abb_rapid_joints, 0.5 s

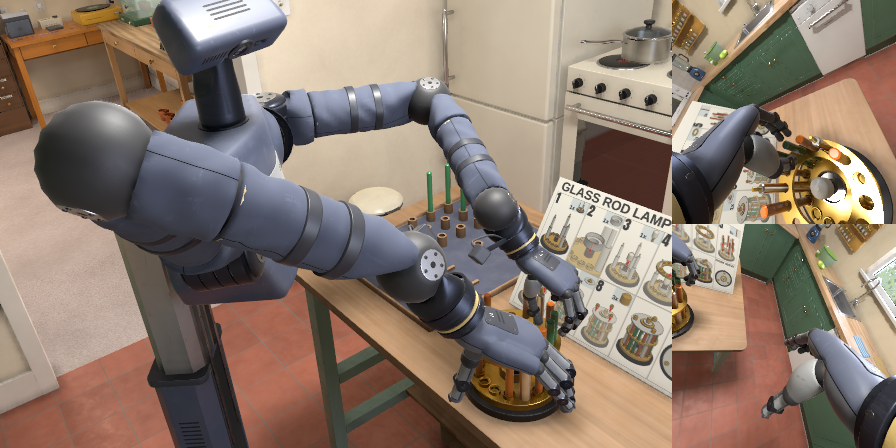R joints 6 135 -21 133 87 -22 49, 414 -372 340, 0 0 -100, 100 0 0, 96, tips 15 -12 123, 21 106 124, 4 106 125, -13 107 122, -28 104 102. L joints 89 16 -109 94 -129 47 -118, 559 -56 175, 4 -1 -100, -81 58 -4, 30, tips 15 -24 125, 24 -69 125, 7 -69 125, -10 -41 64, -21 -39 59. Torso joints 780. Base. Camera 287 -917 892, -8 87 -49, 99 3 -11
T_ROB_R: MoveAbsJ [6.3,135.1,-21.3,132.7,86.6,-22.4,49.3], vmax, fine, tool0;
T_ROB_R: g_MoveTo 96.0;
T_ROB_R: Set_thumb [14.9,-11.9,123.1];
T_ROB_R: Set_index [21.1,105.6,124.2];
T_ROB_R: Set_middle [3.9,106.2,125.3];
T_ROB_R: Set_ring [-12.6,106.7,121.6];
T_ROB_R: Set_little [-28.2,104.4,102.2];
T_ROB_L: MoveAbsJ [89.0,16.4,-108.8,93.5,-129.0,46.7,-118.4], vmax, fine, tool0;
T_ROB_L: g_MoveTo 30.1;
T_ROB_L: Set_thumb [15.3,-24.1,124.5];
T_ROB_L: Set_index [24.1,-69.1,125.3];
T_ROB_L: Set_middle [6.7,-69.3,125.4];
T_ROB_L: Set_ring [-10.0,-41.1,64.4];
T_ROB_L: Set_little [-21.0,-38.6,59.1];
Set_torso [779.9];
Set_base [0.0,0.0,0.0];

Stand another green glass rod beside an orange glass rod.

T_ROB_L: MoveAbsJ [89.9,16.5,-108.4,93.8,-127.7,47.1,-119.1], vmax, fine, tool0;
T_ROB_L: g_MoveTo 32.1;
T_ROB_L: Set_thumb [15.3,-23.1,124.5];
T_ROB_L: Set_index [24.1,-70.1,125.3];
T_ROB_L: Set_middle [6.6,-69.5,125.4];
T_ROB_L: Set_ring [-10.0,-39.7,65.6];
T_ROB_L: Set_little [-20.7,-38.6,59.2];
